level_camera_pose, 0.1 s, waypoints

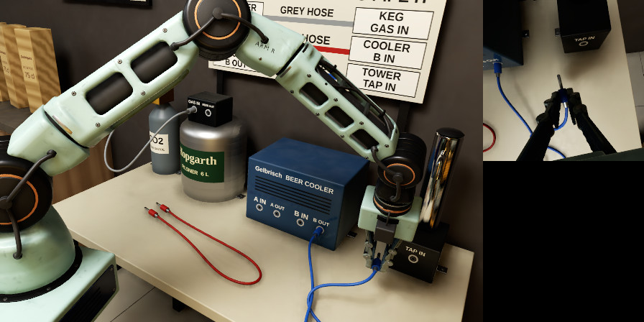R 298 499 636, 13 94 31, 90 1 -43, 15. Base. Camera 1358, 1 41 91, 100 -3 0
R574625409513594531590501457015 B500500500

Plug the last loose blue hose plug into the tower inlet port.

R584630409519594528584500445000
